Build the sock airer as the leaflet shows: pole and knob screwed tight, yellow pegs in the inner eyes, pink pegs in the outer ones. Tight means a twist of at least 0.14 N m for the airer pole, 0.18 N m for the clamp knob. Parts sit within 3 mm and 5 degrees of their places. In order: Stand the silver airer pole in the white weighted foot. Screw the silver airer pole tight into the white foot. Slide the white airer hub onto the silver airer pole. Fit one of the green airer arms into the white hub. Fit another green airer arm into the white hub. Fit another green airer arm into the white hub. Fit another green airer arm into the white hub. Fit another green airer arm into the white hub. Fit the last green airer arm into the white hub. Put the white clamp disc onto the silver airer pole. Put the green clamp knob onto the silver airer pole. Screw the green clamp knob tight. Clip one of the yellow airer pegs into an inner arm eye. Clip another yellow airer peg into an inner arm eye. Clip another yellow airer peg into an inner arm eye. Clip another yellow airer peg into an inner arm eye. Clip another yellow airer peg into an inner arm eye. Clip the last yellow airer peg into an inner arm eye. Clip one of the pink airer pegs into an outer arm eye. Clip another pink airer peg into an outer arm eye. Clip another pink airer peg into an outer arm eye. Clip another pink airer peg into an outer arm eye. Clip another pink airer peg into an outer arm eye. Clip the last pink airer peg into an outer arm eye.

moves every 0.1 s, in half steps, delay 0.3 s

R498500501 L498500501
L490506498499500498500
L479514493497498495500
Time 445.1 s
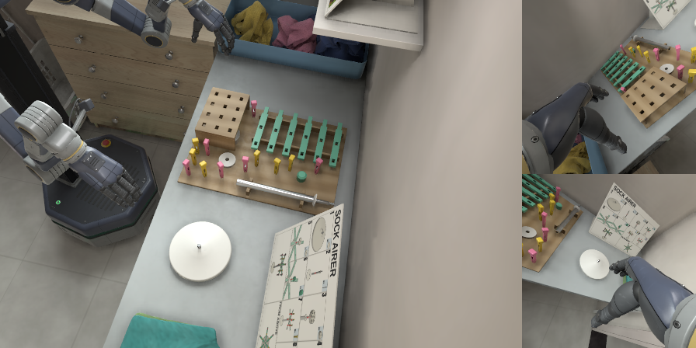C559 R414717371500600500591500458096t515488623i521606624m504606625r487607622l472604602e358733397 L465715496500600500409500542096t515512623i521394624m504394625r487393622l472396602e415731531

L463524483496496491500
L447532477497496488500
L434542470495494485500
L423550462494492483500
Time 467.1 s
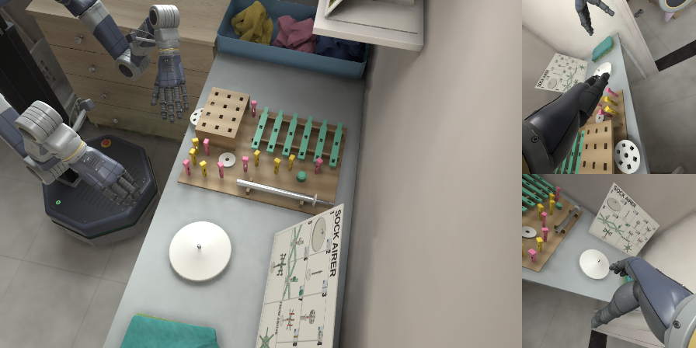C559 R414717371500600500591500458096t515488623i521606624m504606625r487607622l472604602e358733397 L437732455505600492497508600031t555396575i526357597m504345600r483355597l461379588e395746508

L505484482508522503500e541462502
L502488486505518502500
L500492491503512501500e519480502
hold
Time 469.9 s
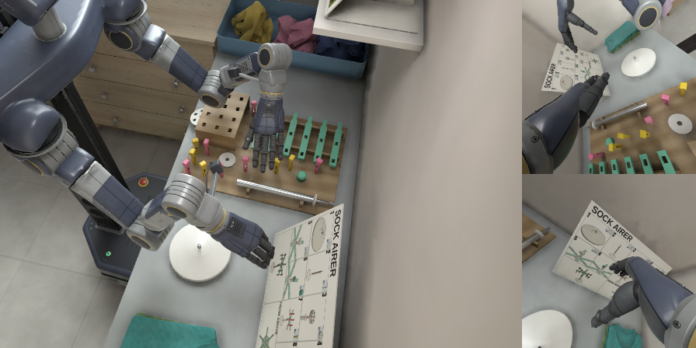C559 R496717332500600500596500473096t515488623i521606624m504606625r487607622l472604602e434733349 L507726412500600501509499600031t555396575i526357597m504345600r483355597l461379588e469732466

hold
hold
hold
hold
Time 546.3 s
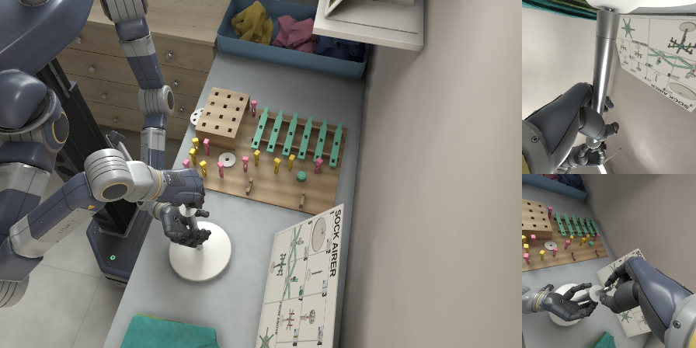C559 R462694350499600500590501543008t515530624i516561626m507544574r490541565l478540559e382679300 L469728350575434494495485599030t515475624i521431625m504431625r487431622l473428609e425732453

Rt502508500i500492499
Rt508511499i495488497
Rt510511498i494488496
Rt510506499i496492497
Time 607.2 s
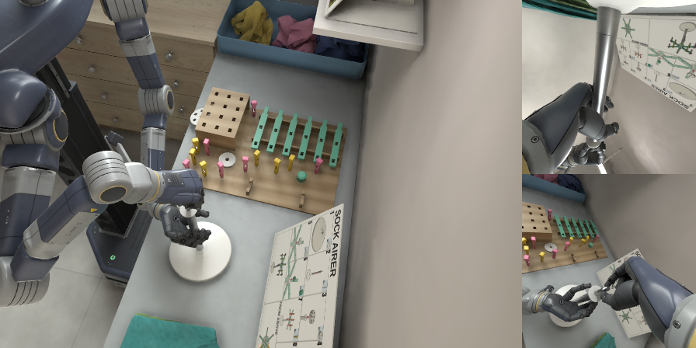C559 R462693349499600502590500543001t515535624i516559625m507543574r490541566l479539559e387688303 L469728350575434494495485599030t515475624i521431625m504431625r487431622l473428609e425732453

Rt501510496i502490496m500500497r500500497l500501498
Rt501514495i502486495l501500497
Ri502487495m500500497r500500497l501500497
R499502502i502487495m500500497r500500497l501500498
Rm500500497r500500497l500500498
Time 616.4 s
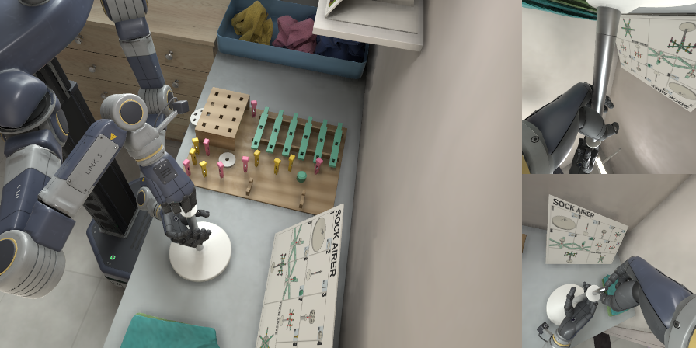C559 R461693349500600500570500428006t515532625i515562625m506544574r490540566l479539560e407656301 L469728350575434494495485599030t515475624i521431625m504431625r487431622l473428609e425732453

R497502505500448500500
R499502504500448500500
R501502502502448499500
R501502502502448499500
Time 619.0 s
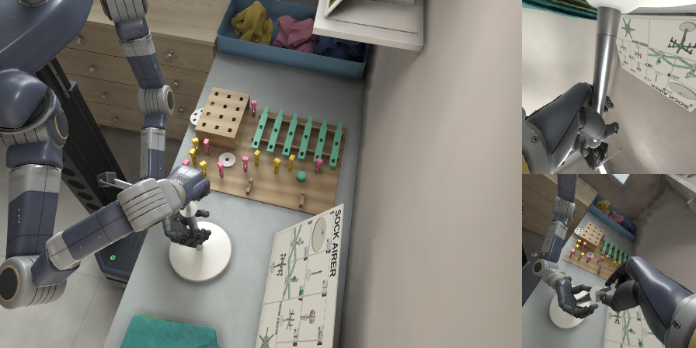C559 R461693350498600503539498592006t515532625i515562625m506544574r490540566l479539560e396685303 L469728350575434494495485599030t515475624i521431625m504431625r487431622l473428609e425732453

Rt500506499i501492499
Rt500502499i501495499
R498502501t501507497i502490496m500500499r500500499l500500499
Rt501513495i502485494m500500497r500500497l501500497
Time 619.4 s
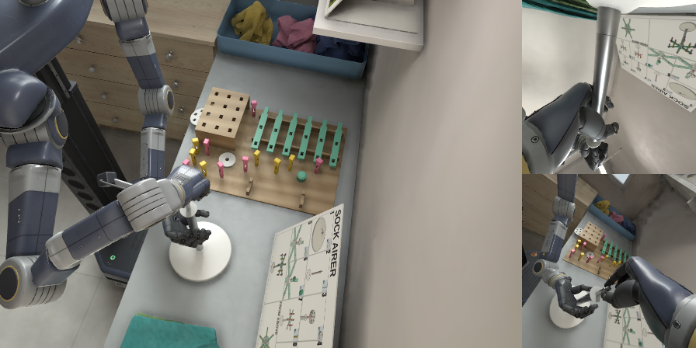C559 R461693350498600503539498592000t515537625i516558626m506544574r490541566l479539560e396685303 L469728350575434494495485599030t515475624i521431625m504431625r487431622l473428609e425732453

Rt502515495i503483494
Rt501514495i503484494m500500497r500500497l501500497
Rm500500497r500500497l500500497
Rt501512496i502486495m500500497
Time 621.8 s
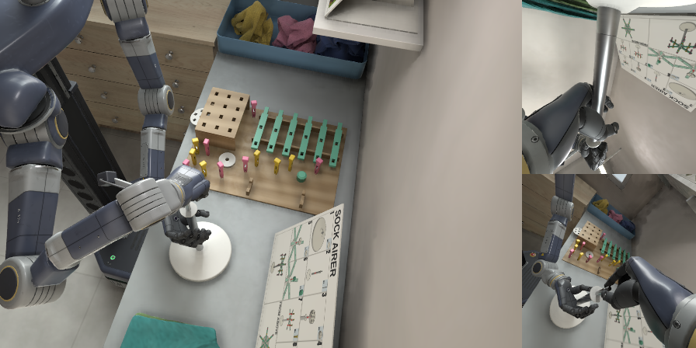C559 R461693350498600503544499590000t515537624i516557626m506544565r489542558l478541553e396686303 L469728350575434494495485599030t515475624i521431625m504431625r487431622l473428609e425732453

R498502501500576500500t502507498i501491498
R499502502500576500500t503508498i501490497r500501499
R498502501498576501500t504510497i501489496m500501499l500501499
R500502500498576501500t503512496i501488495m500501499r500501499
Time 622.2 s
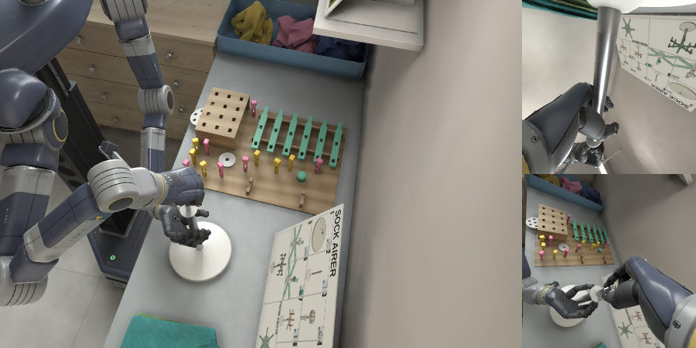C559 R461693350499600502584500554000t514538624i517557626m506544565r489542558l478541552e387687303 L469728350575434494495485599030t515475624i521431625m504431625r487431622l473428609e425732453

R501502502498576501500t503513495i502488495
R499502502498576501500t500513495i502488495m500500499r500500499
R499502502498576501500t499509496i502489496
R501502502498572501500
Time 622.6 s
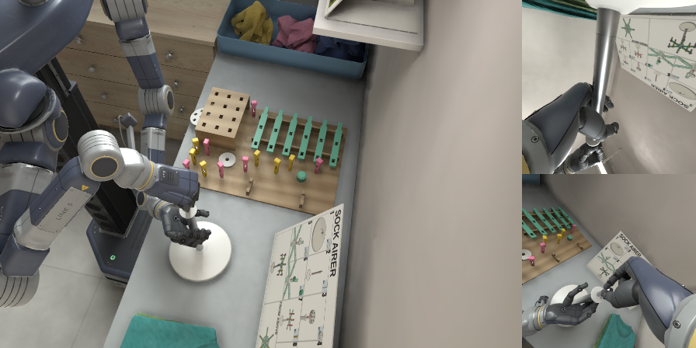C559 R461693350500600502600500499000t517542623i517552624m506545564r490543557l478542551e385681301 L469728350575434494495485599030t515475624i521431625m504431625r487431622l473428609e425732453

R501502502500556500500t498496502i499505502m500498511r500497510l501497509
R498502501500542500500t499500501i499500500r500497509l501497508
R496502501499536502500t499505499i500496498m500500505r500499505l500499504
R499504502499534502500t500511496i501490496m500500497r500500497l500500497
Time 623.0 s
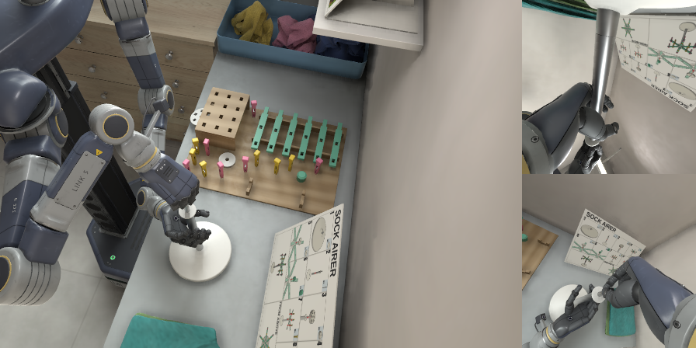C559 R462693351501600501585500448000t517542623i517551624m506545563r490543556l478542551e400669299 L469728350575434494495485599030t515475624i521431625m504431625r487431622l473428609e425732453

R499504502500534500500t500509497i501492497m500500497r500500497l501500497
R499502502500534500500t500510496i501491496m500500497r500500497l501501498
R496502501499538502500t500511496i502489496m500500497r500501497l501501498
R496502501499536502500m500500497
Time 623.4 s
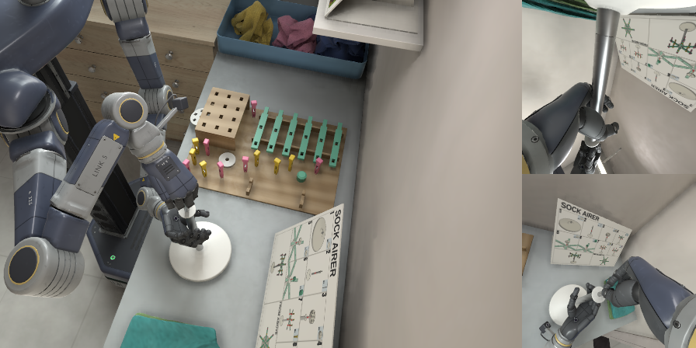C559 R462693351501600500568500426000t516542624i517552624m506543570r490540562l479539556e412664302 L469728350575434494495485599030t515475624i521431625m504431625r487431622l473428609e425732453

R496502501500520500500m500500497r500501497l500500498
Rt501512495i502489495m500500497l500500498
Rr500501498
Rm500501498r500501498l500501499
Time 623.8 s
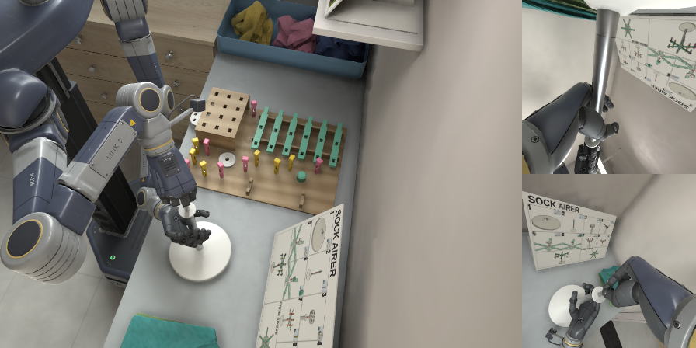C559 R463693351501600499546499411000t516542624i517551625m506543567r490541559l479540554e417649305 L469728350575434494495485599030t515475624i521431625m504431625r487431622l473428609e425732453

hold
Rm500501499r500501499l500501499
Rt501512496
R496500501500500500500t501511496
Rt500506498i500495498m500500502r500499502l500499501
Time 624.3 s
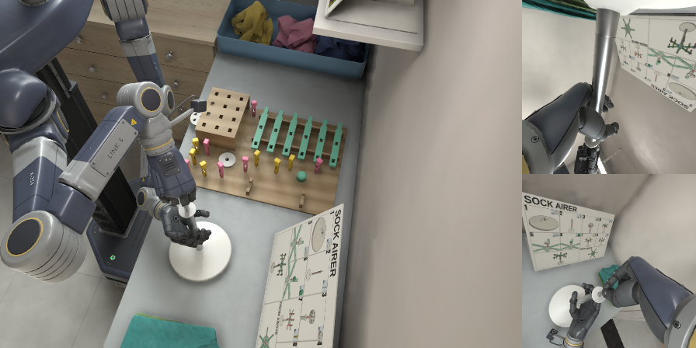C559 R463693351501600499546499411000t516542623i517551624m506545563r490542556l479541551e418648305 L469728350575434494495485599030t515475624i521431625m504431625r487431622l473428609e425732453

Rt500496500i499505500m500499504r500498507l501499503
Rt499490501i498511501m500499509r500499506l501498507
R496502501m500499505r500499504l500499506
Ri498510501r500500502l500499504
Rt500497500i499504500m500500502r500500502
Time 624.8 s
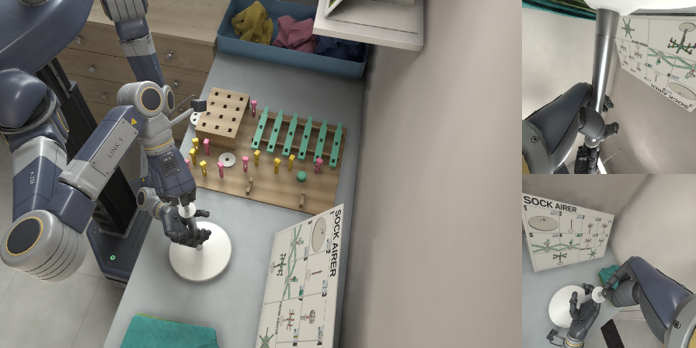C559 R463693351501600499545499411000t516541624i517552624m506544565r490541559l478540552e418648305 L469728350575434494495485599030t515475624i521431625m504431625r487431622l473428609e425732453

Ri500501500m500500503r500500502l500500502
Ri500499500r500500502
Rm500500502r500500502
hold
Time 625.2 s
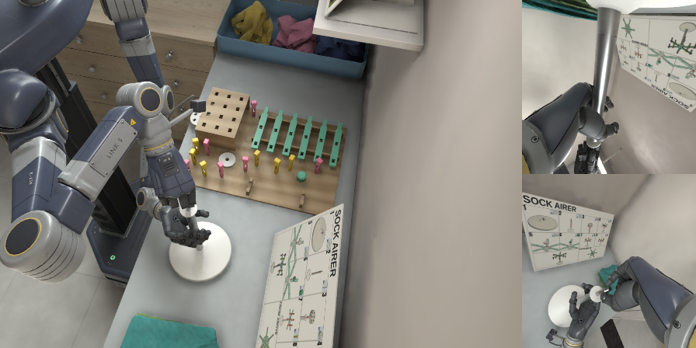C559 R462693351501600499545499411006t515532624i515563625m506543571r490541564l479539558e417648305 L469728350575434493495485599030t515475624i521431625m504431625r487431622l473428609e425732453

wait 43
Rt500505500i500496500
hold
Rt500505500i501495500
Rt500504500i501495500
Rt500504500i500500499
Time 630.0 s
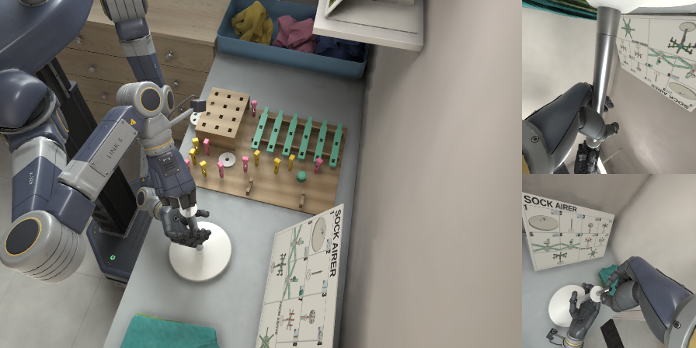C559 R462693351501600499546499411005t515532624i515562625m507543574r490541566l478539560e417648305 L469728350575434494495485599030t515475624i521431625m504431625r487431622l473428609e425732453

Rt500504500i500501500
Rt500502499i500496499
Rt500506498i501490498m500500498r500500498l500500498
Ri501491498m500500497r500500497l501500497
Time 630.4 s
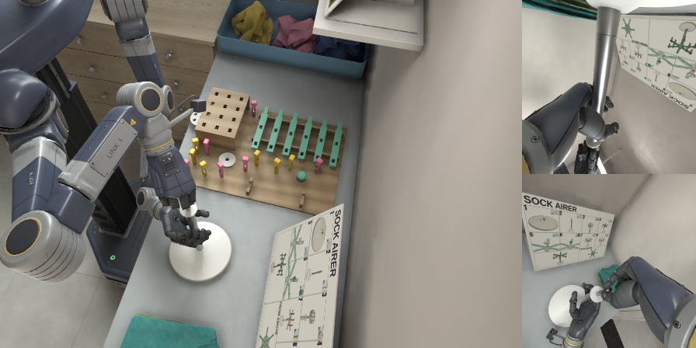C559 R462693351501600499546499411000t515538625i516558626m506543574r490541566l478539560e417648305 L469728350575434494495485599030t515475624i521431625m504431625r487431622l473428609e425732453

Ri501492498m500500497
Rm500500497r500500497l501501497
Rm500500497r500500497
Rm500500497l500500498
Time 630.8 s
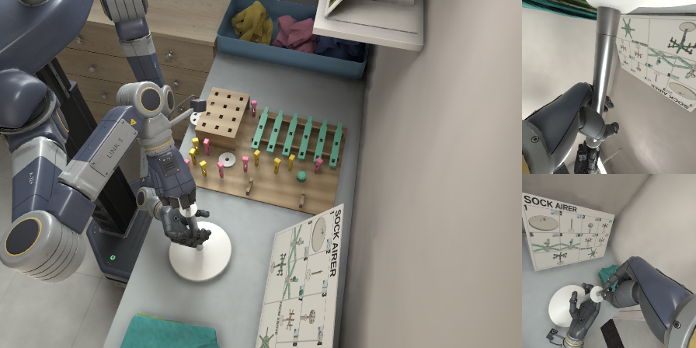C559 R462693351501600499546499411000t515539624i516557626m507544572r490541564l479539558e417648305 L469728350575434494495485599030t515475624i521431625m504431625r487431622l473428609e425732453

Rt501507497i502491497m500500497r500500497l500500498
Rt501504499i501496499m500500499r500500499l500500499
Rt500499500i500501500m500500502r500500501l500500501
Rt500498500i499502500m500500502
Rt500497500i499503500
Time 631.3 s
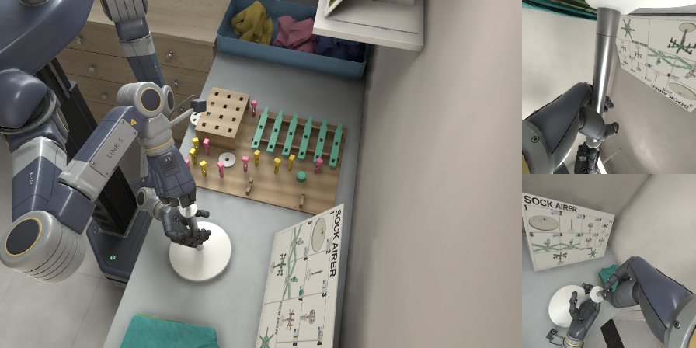C559 R462693351501600499546499411000t515539624i517556626m507544567r490540560l479540554e417648305 L469728350575434494495485599030t515475624i521431625m504431625r487431622l473428609e425732453

Rt500496500i499504500
Rt500492500i499507499m500500501r500500501l500500501
Rt500486500i499514499m500500502r500500502l500500502
Ri500511500m500499503l500499502
Rt500492500i500507500m500500502r500500502l500499502
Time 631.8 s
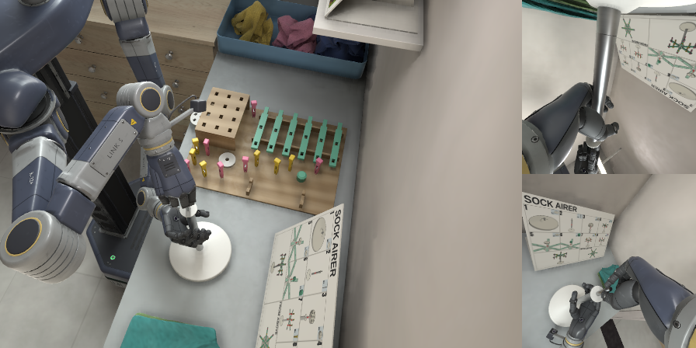C559 R462693351501600499546499411001t515536624i516560626m507544569r490540561l479540555e417648305 L469728350575434494495485599030t515475624i521431625m504431625r487431622l473428609e425732453

Rm500500502r500500502l500500502
Rm500500502
Rr500500502
hold
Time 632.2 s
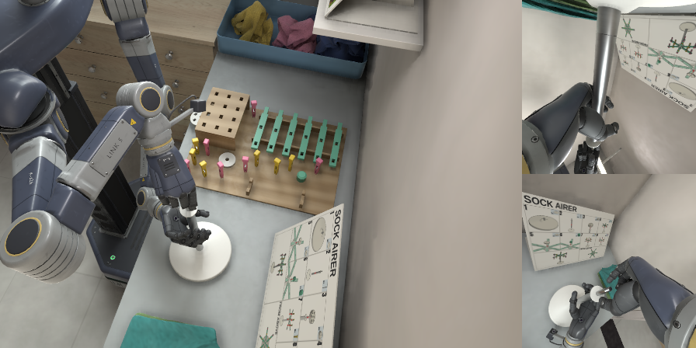C559 R462693351501600499546499411020t515523624i515572625m507543572r490540563l479539558e417648305 L469728350575434494495485599030t515475624i521431625m504431625r487431622l473428609e425732453

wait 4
Rt500499501i500501501m499500501
Rt500492502i501509502m499501510
Rt500480502i502520502m498515535
Rt500473499i506527499m498537547
Rt501476496i506521497m499557537
Ri506512497m500544517
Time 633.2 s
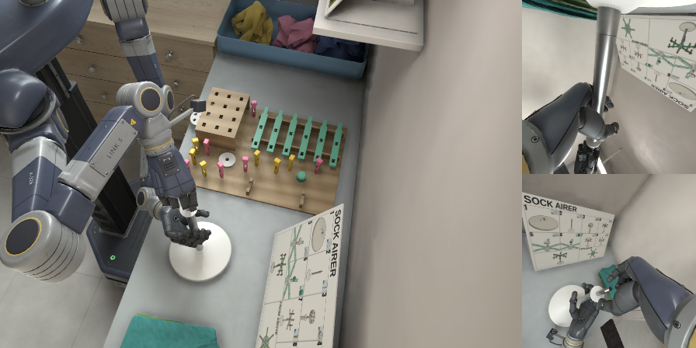C559 R462693351501600499546499411026t515519625i515576626m506543577r490540566l478539559e417648305 L469728350575434494495485599030t515475624i521431625m504431625r487431622l473428609e425732453

Rm502527502
Rm502512499
hold
hold
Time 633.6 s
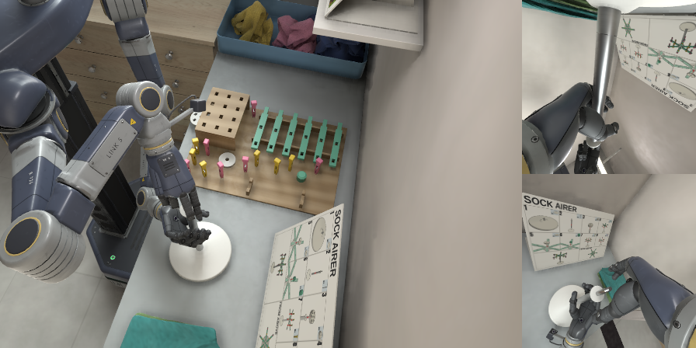C559 R462693351501600499546499411093t515491624i522603625m504594626r490540566l478539559e417648305 L469728350575434494495485599030t515475624i521431625m504431625r487431622l473428609e425732453

hold
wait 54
R499502502500496500500t499506501i500498500m500497500
R499502502500490500500t499518501i500490500m500488500
R498502501500482500500t500518501i500490500m500487500
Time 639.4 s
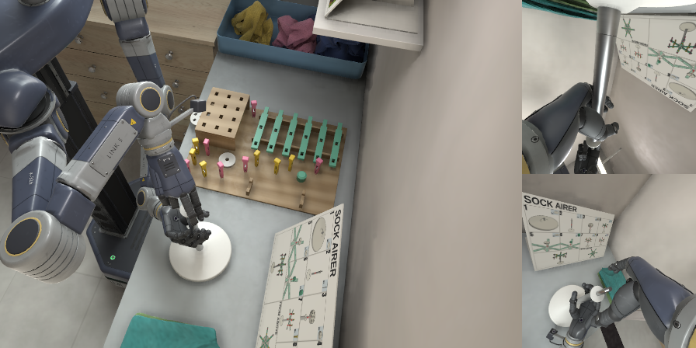C559 R462693351501600499546499411096t516488623i523604625m506606625r490540566l478539559e417648305 L469728350575434494495485599030t515475624i521431625m504431625r487431622l473428609e425732453

R498502501500476500500t500514501i500492499m500487500
R496502501500472500500i501491499m500488500
R498504501500468500500t500506500i500499500m500498500e454500486
R498504499500468500500t501511499i500496500m500497500r500500498l501500499
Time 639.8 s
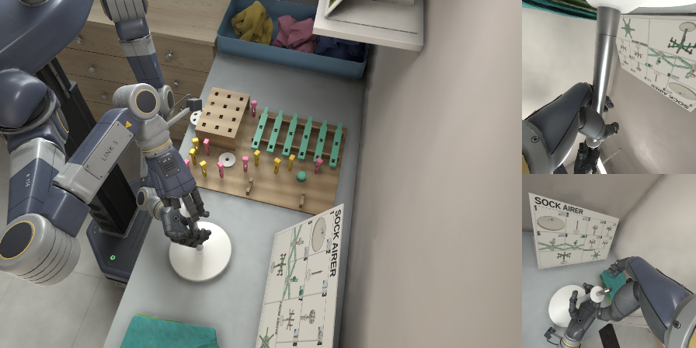C559 R462693351501600500554499416074t515505624i523593626m506594625r490540566l478539559e415648304 L469728350575434494495485599030t515475624i521431625m504431625r487431622l473428609e425732453

R496504499500468500500t500501500r499500500l500500501e444496487
R496504501500466500500t500505500i500493500m500494500r500500499l500500499
R496504501500466500500t499494500i500497500m500498500r500500501l500500501
R499504502500468500500t500495500m500499500
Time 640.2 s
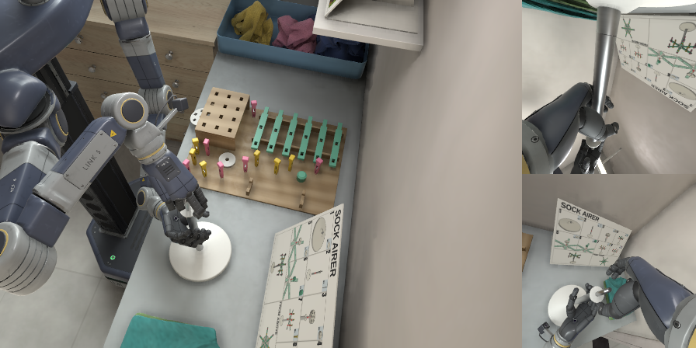C559 R462693350501600500573500431058t515515624i523588625m506588625r490540565l479539559e406650301 L469728350575434494495485599030t515475624i521431625m504431625r487431622l473428609e425732453

R498502501500468500500
R498502501500468500500t500498500e452526493
R498502501500468500500
R498502501500466500500
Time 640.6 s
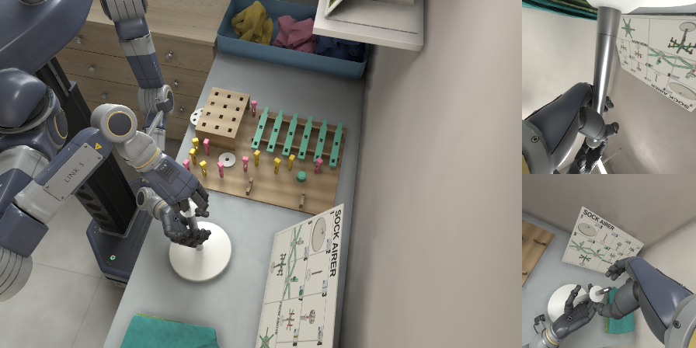C559 R462693350500600500588500452059t515510624i523584625m506584625r490540566l479539560e396653299 L469728350575434493495485599030t515475624i521431625m504431625r487431622l473428609e425731452

R498504501500466500500
R498506501500468500500
R499506502500468500500
R499508502502466499500e470528505
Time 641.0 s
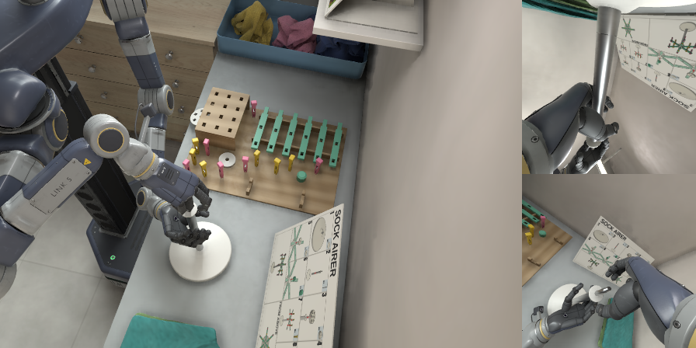C559 R462693350500600500597500476060t515509624i523584625m506584625r490540566l479539560e386659298 L469728350575434494495485599030t515475624i521431625m504431625r487431622l473428609e425731452

R499510502502466499500
R499512502500468500500
R498512501500468500500
R499512502500466500500
